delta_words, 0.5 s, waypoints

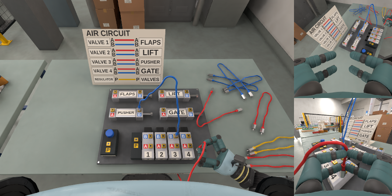R 193 527 137, -77 5 64, 64 0 77, 0, tips 19 0 107, 19 14 108, -19 11 108, -19 -10 109. L -381 238 261, 60 66 45, 50 13 -86, 26, tips 19 21 109, 19 -21 109, -19 -21 109, -19 21 109. Base. Head 0 57. Camera 1479, 0 84 54, 100 0 0

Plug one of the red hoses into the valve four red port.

R left 26 up 1 away 22 tipaway 0t500505495i500489492m500486490r500513490 L right 0 open 1t500500500i500499500m500500500r500500500 B500500500 E499500
